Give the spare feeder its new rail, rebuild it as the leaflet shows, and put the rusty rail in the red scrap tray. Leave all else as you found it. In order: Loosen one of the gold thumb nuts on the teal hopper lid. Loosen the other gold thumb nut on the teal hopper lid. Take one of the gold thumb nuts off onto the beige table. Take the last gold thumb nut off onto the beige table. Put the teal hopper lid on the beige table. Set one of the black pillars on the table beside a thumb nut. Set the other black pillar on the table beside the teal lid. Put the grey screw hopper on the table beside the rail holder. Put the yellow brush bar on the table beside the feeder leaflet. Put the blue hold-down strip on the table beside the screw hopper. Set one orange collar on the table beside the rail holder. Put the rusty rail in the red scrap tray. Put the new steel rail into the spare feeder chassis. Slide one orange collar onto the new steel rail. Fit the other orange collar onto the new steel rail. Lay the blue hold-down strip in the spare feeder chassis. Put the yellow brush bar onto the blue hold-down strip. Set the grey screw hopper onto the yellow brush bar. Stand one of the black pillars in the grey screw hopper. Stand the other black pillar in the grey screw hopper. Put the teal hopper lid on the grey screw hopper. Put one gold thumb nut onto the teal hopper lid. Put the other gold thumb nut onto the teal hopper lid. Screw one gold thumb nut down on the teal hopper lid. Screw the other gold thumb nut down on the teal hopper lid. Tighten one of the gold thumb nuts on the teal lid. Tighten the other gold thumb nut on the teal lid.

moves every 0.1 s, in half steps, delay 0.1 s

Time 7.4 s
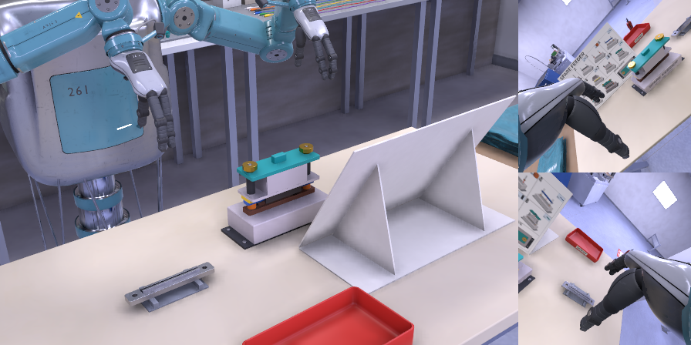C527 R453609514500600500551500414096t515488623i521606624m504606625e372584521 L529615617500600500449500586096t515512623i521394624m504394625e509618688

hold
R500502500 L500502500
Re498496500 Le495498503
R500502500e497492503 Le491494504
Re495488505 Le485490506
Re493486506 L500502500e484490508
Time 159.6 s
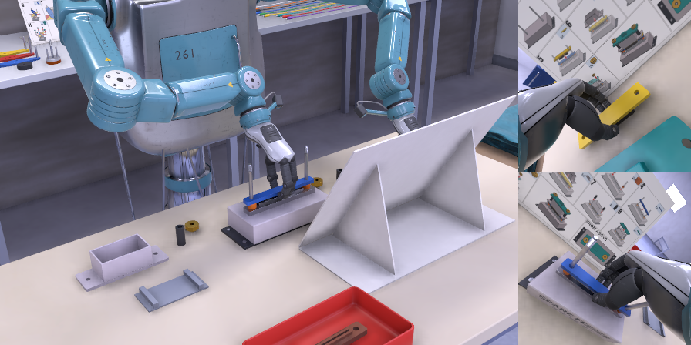C527 R507658551500600500553500415020t515528625i525563626m507564626e434600530 L584673589500600500445500583034t515479624i524430625m506430625e579584670

Rt500488500i499514500m500513500 Lt500496500i500505500m500505500
Rt500484500i499517500m500516500 Lt500497500i500501500m500501500
Rt500482500i499518500m500518500 Lt501491498i499503499m500503498
Rt500485500i500515500m500515500 Lt501485496i499505498m500505497
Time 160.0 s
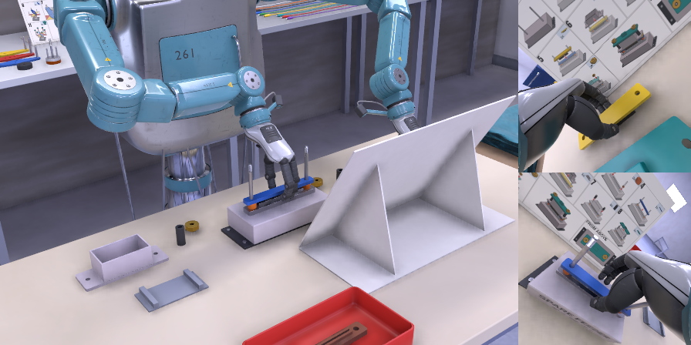C527 R507658551500600500553500415049t515515625i524579626m507579626e434600530 L584672589500600500445500583032t515478625i524432626m506432626e579583670

Ri500509499 Lt501484496i499507498m500507497
Lt501484496i499509498m499508497
hold
R500482500i500501500 L500488498
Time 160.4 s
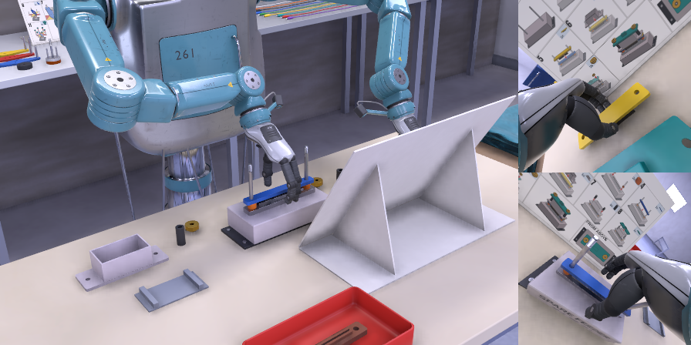C527 R507658551500600500553500415072t515503625i524590625m507591626e434600530 L584673589500600500445500583029t515476624i524432625m506432625e579584670

R500450500 L500470500m500508498
R500424500e505460486 L498444499
R500414500e507454486 L493422498
R493414496e500454485 L477414491
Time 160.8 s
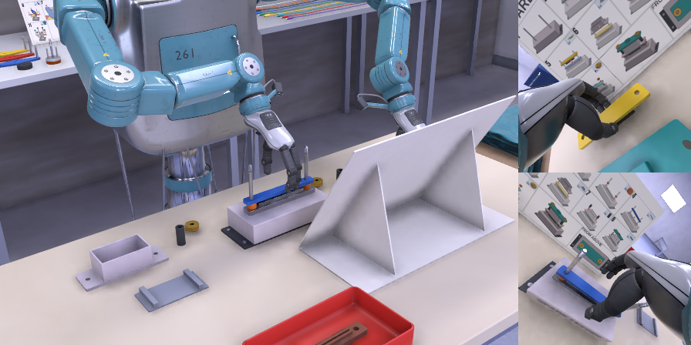C527 R508647551500600500553500415073t515502625i524591625m507591626e435593528 L584664589500600500444500583029t515476624i524432625m506432625e579579674

R481418488 L454418481
R459438475 L433426472
R431470458500498500500 L421434466
R412494446 L419438467
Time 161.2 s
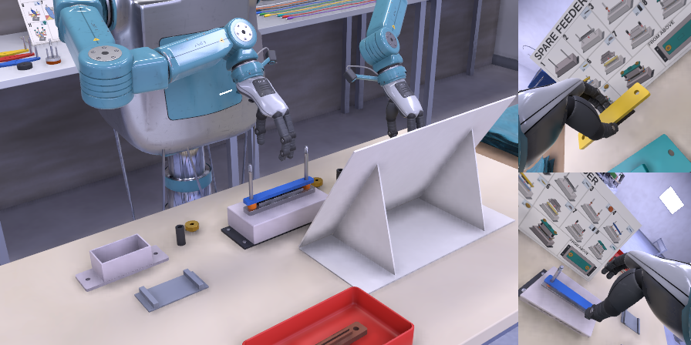C527 R501632547500600500553500415073t515502625i524591625m507591626e426586523 L573647585500600500444500583029t515476624i524432625m506432625e580575671

R405502444500498502500e382488476 L417440467
R406508448500498502500e379486486 L417442465
R407516450500498500500e376490499 L416444464
R407528451500498500500 L413456458e493476409
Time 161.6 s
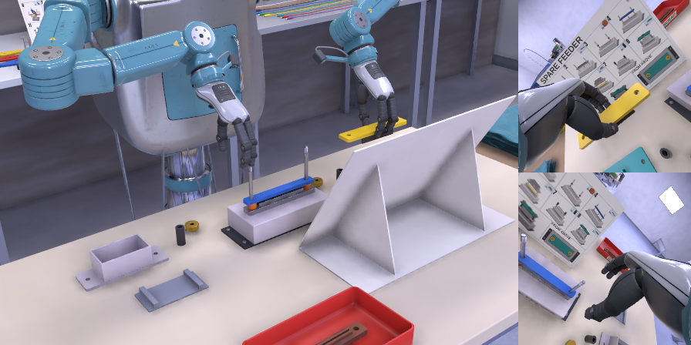C527 R481633536500600500555500416073t515502625i524591625m507591626e400584520 L555634577500600500444500583029t515476624i524432625m506432625e581571657

R408536453 L410472453e483482395
R408542455500498502500 L409486449e474494389
R409544457 L408496447e460500384
R411544457500498500500 L408500447500498500500e455502390
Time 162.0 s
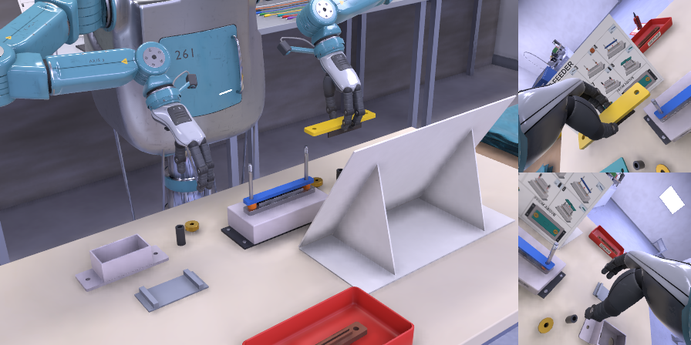C527 R461640526500600500556500417073t515502625i524591625m507591626e374583526 L536629567500600500444500583029t515476624i524432625m506432625e575569634

R411544457500498500500 L408500445e446504394
R411542457500498500500 L410500445e438504402
R411542459500498500500 L410500447e432504410
R423544464500498500500 L426512459
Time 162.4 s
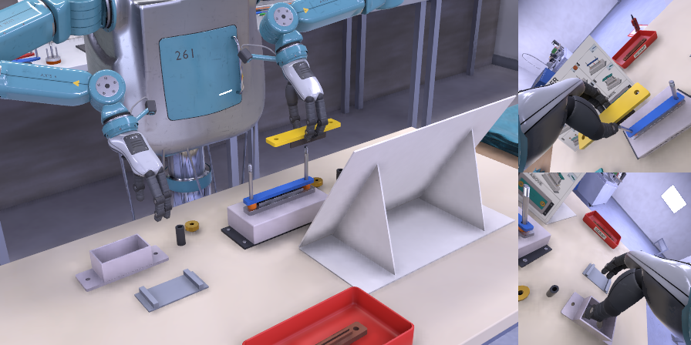C527 R442650516500600500558500418073t515502625i524591625m507591626e356579538 L516629555500600500444500583029t515476624i524432625m506432625e562570612

R444550473 L457536476
R469540485 L482540488
R488518495 L497522497
hold
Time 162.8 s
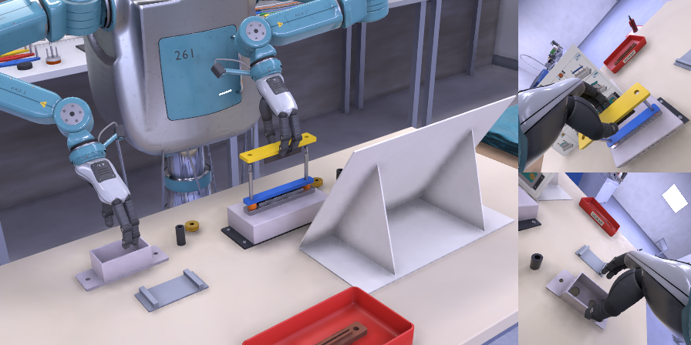C527 R432659512500600500558500419073t515502625i524591625m507591626e352579541 L507635551500600500444500583029t515476624i524432625m506432625e557574607

hold
hold
hold
hold
R500518500 L500502500
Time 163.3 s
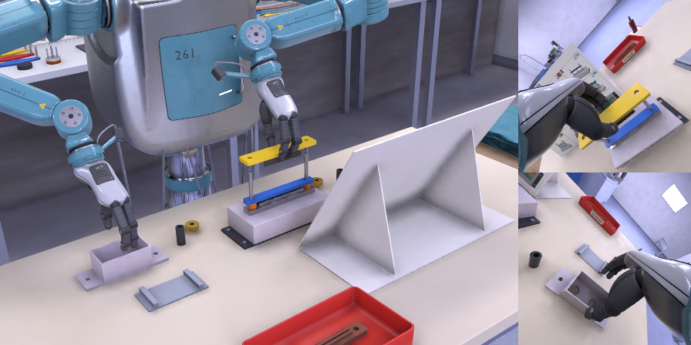C527 R432658512500600500558500419073t515502625i524591625m507591626e352579542 L508635551500600500444500583029t515476624i524432625m506432625e557574607

R500536500500502500500 L500506498
R500542500 L500510498
R500536500 L500512500
R500526500 L500512500
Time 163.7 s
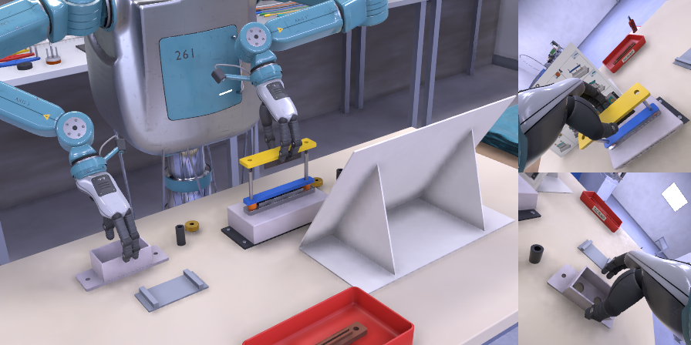C527 R432666511500600500557500418073t515502625i524591625m507591626e354582540 L508637550500600500444500583029t515476624i524432625m506432625e557575607

R500518500 L500512500
hold
L500502500
R500500502
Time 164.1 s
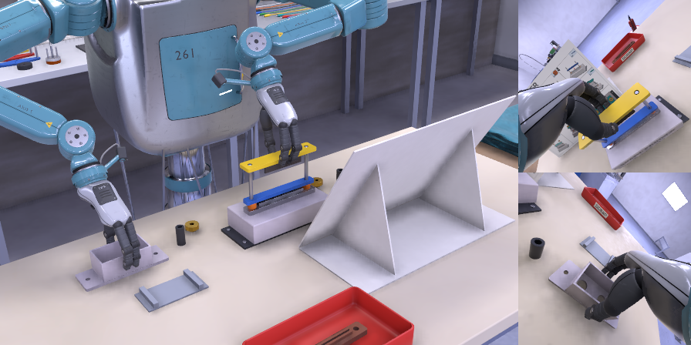C527 R432669511500600500557500418073t515502625i524591625m507591626e355583539 L508639550500600500444500583029t515476624i524432625m506432625e557577607

hold
L500504500
L500520500
L500540500e496520499
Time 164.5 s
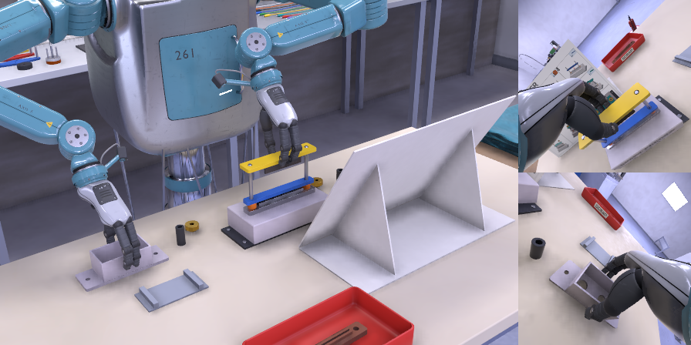C527 R432669512500600500557500418073t515502625i524591625m507591626e355583539 L508641550500600500444500583029t515476624i524432625m506432625e557578607

L500550500e493524498
L500552500e493526498
L500550500
L500544502
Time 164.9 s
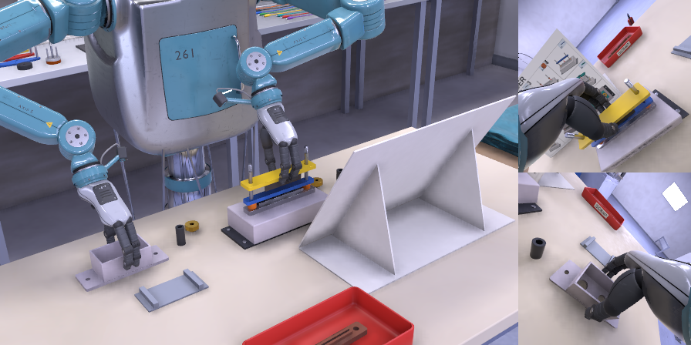C527 R432669512500600500557500418073t515502625i524591625m507591626e355583539 L508652550500600500444500583029t515476624i524432625m506432625e555583606

L500530500
L500518500
hold
L500502500
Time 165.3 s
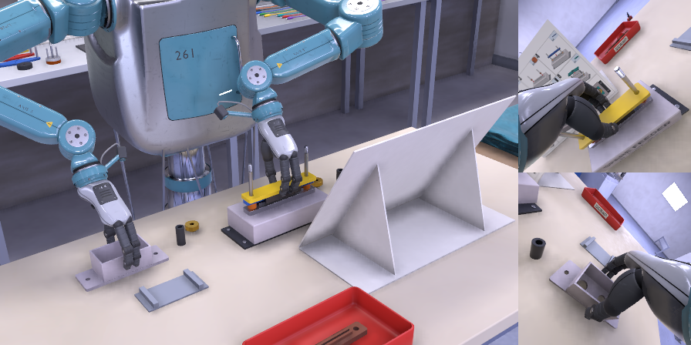C527 R432669512500600500557500418073t515502625i524591625m507591626e355583539 L508656551500600500444500583029t515476624i524432625m506432625e555586607

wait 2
Rt501499500i500499500 Lt501486497i499508498
Rt501503500i500494500m500495500 Lt500493499i500504499m500504499
Lt500501500i500499500m500499500
Ri500495500m500495500
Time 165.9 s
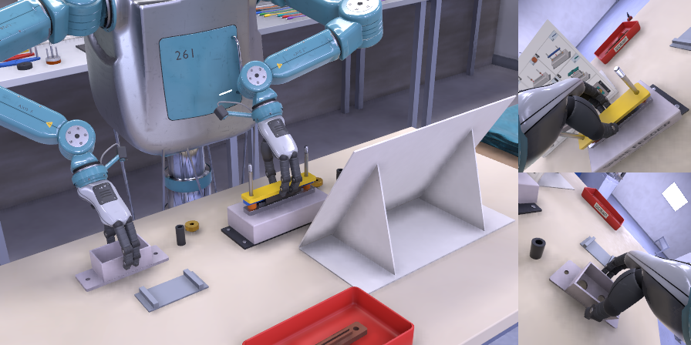C527 R432669512500600500557500418068t515504625i524587625m507587626e355583539 L508656550500600500444500583031t515477624i524432625m507432625e555586607

Rt500503500i500495500m500495500 Lt500501500i500498500m500498500
Rt500503500i500495500m500495500 Lt500502500i500498500m500498500
Rt500503500i500495500m500495500 Lt500503500i500496500m500496500
Rt500503500i500495500m500495500 Lt500505500i500494500m500494500
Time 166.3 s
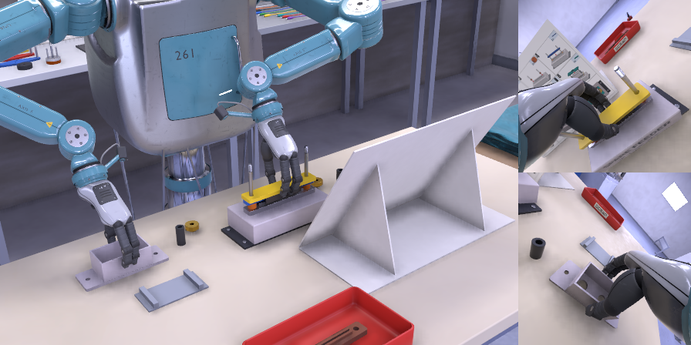C527 R432669512500600500557500418059t515507625i524581625m507582626e355583539 L508656551500600500444500583036t515479624i524429625m507429625e555586607

Rt500503500i500495500m500494500 Lt500503500
Rt500504500i500495500m500494500
Rt499500500i500499500m500499499
Rt500507500i500498500m500498499
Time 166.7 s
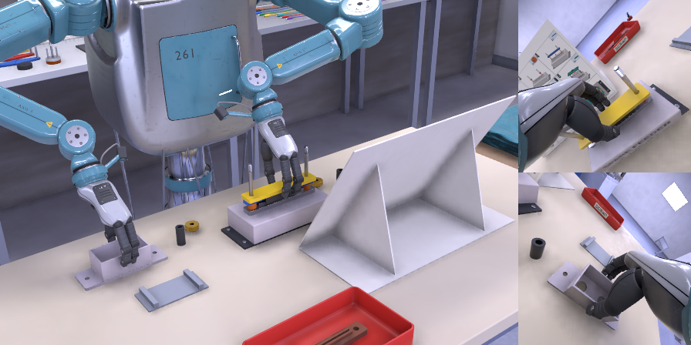C527 R432669512500600500557500418055t515507625i524578625m507578626e355583539 L508656551500600500444500583043t515482624i524424625m507424625e555586607

Rt500514499i499495499m499495498
Rt501518498i499493499m499493498
Rt501516499
R500488500t501517498i499491499m500490498 L500480500
R500468500 L500450500
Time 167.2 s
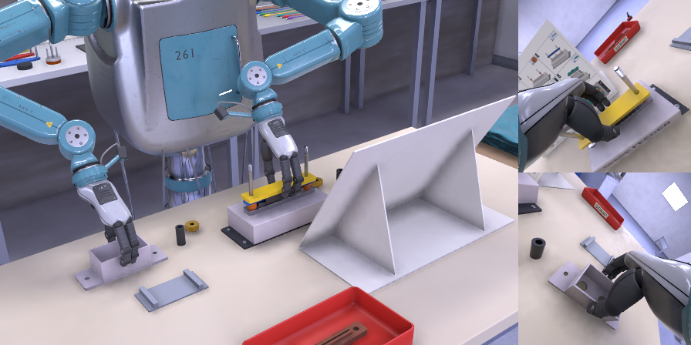C527 R432668512500600500557500418053t515510625i524578625m506578625e354583539 L508656551500600500444500583043t515482624i524424625m507424625e555586607

R502442500 L500426500e508452498
R504422501m500491498 L500414500e508444498
R523416509 L510418508e515450509
R546420519 L524428521502498500500e526454522
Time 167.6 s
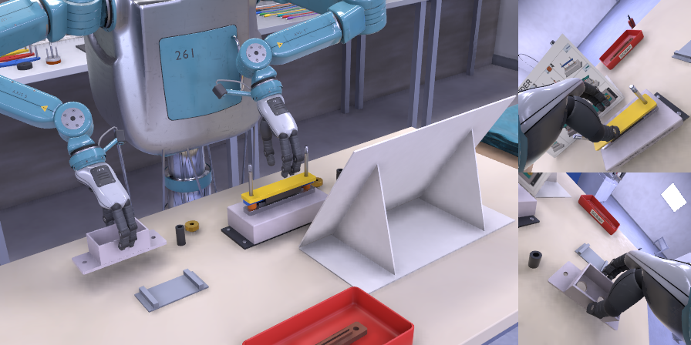C527 R432655512500600500557500418053t515509624i523577625m507577625e351578542 L508640551500600499444500583043t515482624i524424625m507424625e557575607

R567428526500500500500 L547450538500496500500
R576436530 L569478553500494500500
R580440531e569504447 L580498562502494500500
R581442533500502500500e577500445 L581504568502494500500
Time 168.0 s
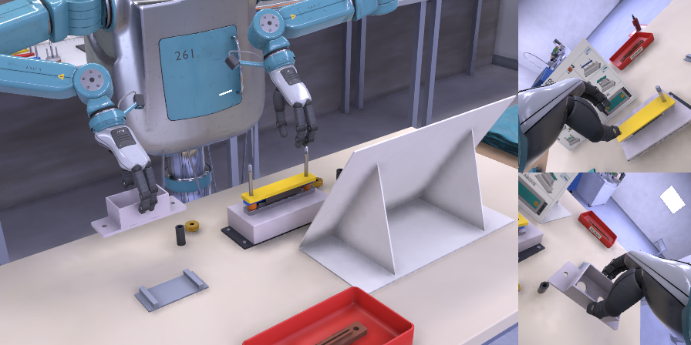C527 R447640518500600500557500418053t515509624i523577625m507577625e362579533 L519631560500600499441500581043t515482624i524424625m507424625e568571620

R581444533e586498447 L576518569500494500500
R581446535e599496452 L565538568500492500500
R584454538e605496457 L552558567502492500500
R588468544e615498465 L541570564502494500500
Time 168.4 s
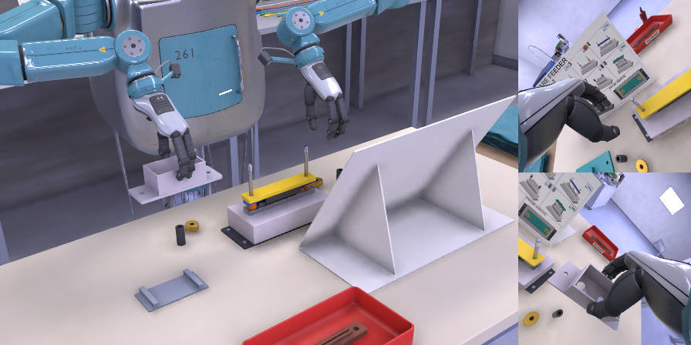C527 R464628525500600500556500417053t515509624i523577625m507577625e382578522 L534637574500600500437500578043t515482624i524424625m507424625e577574639

R589484550e624500475 L534578561500494500500
R588494554 L532578562500494500500
R588498554 L525574551500494500500
R588500554 L517566535
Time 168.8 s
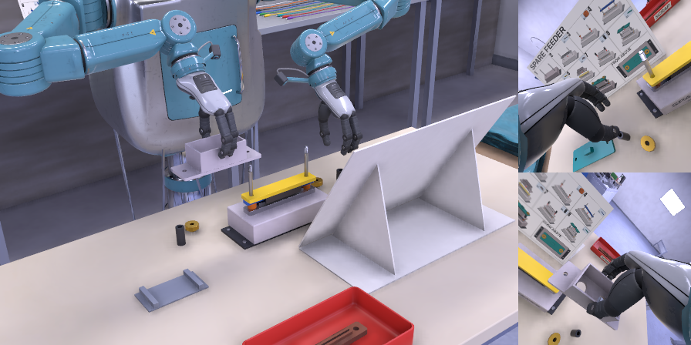C527 R483625536500600500556500417053t515509624i523577625m507577625e409579519 L542653588500600500434500575043t515482624i524424625m507424625e579583652

R588500554 L511546518
R588500552e607500524 L504520507
R573506545e587498525 L500504502
R555518536
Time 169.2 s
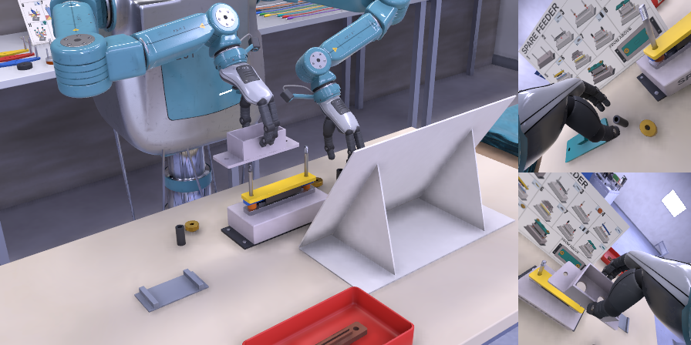C527 R502625547500600500556500417053t515509624i523577625m507577625e431580524 L544661591500600500433500574043t515482624i524424625m507424625e579586654

R532518521
R513508509
R502502501
hold
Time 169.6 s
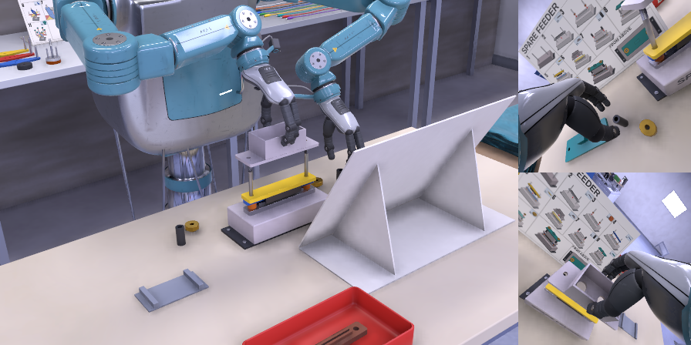C527 R508628551500600500556500417053t515509624i523577625m507577625e436582526 L544661591500600500433500574043t515482624i524424625m507424625e579586654

hold
L500504500t500498500i500501500m500501500e498496490
R501504498500502500500 L500518498t500495500i500505500m500505500
R503508497 L499532494t500495500
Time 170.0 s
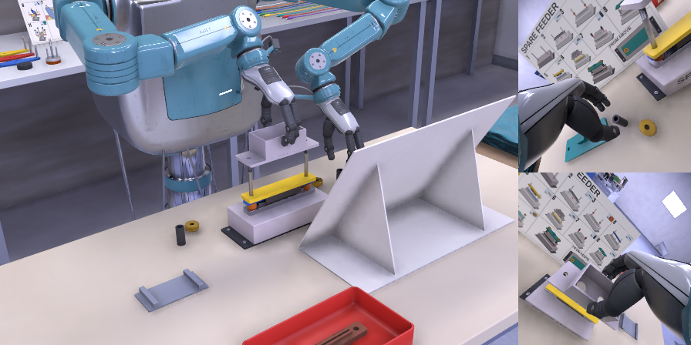C527 R508628551500600500556500417053t515509624i523577625m507577625e436582526 L544663591500600500433500574040t515481624i524425625m507425625e579586653

R501510498 L499540496t500497500i500501500m500501500
R500510498 L500536498t501492499i500503499m500503499
R500512500 L500526502t500499500i500501500m500501500
R500512500 L500518502t500495499i499504499m500504499
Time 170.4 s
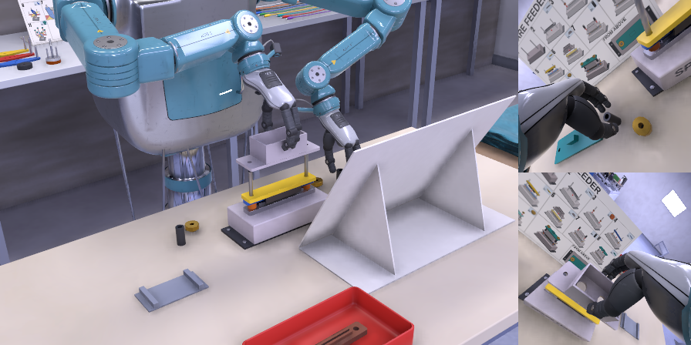C527 R508631550500600500556500417053t515509624i523577625m507577625e436583526 L543670590500600500433500574030t516474624i524429625m507429625e578590652

Lt500503500i500500501m500501500
R500502500
Lt500503501m500499501
hold
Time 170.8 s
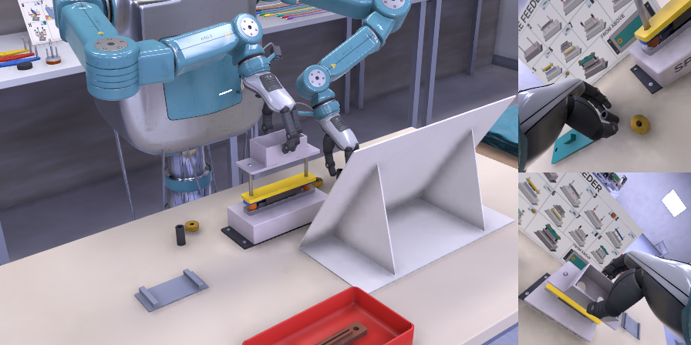C527 R508631550500600500556500417053t515509624i523577625m507577625e436584526 L543671590500600500433500574032t515477624i524429626m507430625e577591652

R500504500 Lm500499500
R500528500
R500554500
R500566500
R500560500e498528507
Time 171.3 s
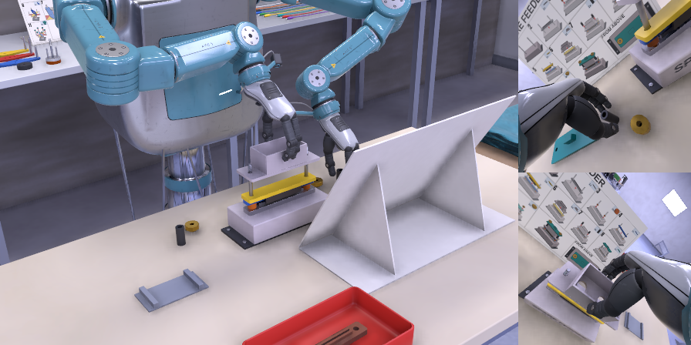C527 R508639550500600500556500417053t515509624i523577625m507577625e435589527 L544671590500600500433500574033t515477625i524429626m507429625e577591652

R500540500e499516504
R500520500e499508502
R500508500
hold
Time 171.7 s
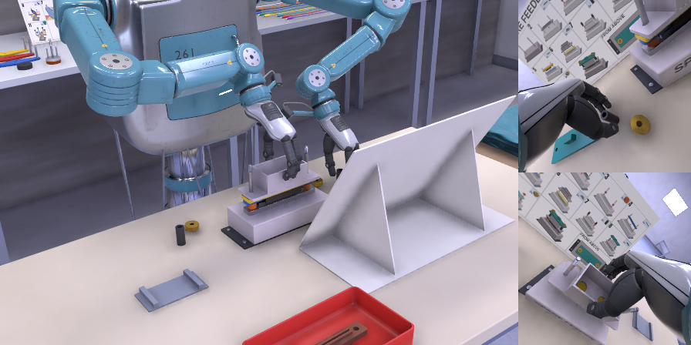C527 R508647550500600500556500417053t515509624i523577625m507577625e435592528 L544671590500600500433500574033t515477625i524429626m507429625e577591652

hold
R500502500t500509500i500496500m500496500 Lt500494499i500507499m500505500
Rt500499500i500499500m500499500
Ri500501500m500501500 Lt500495500i500507500
Rt500499500i500502500m500502500 Lt500497500i500505500m500505500
